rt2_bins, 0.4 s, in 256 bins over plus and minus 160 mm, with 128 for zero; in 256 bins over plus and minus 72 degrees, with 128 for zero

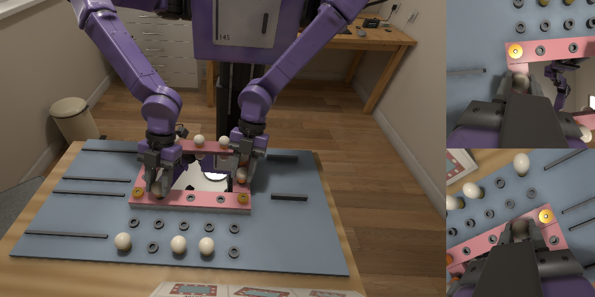R 578 -175 900, 40 -8 -91, -19 -98 0, 34. L 505 36 899, 40 -8 -91, -20 -98 0, 34. Base. Camera 920 18 1398, -71 -6 -70, -11 99 3

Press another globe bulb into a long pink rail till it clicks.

0 129 128 117 128 128 128 185 127 128 118 128 128 128 185 128 128 128
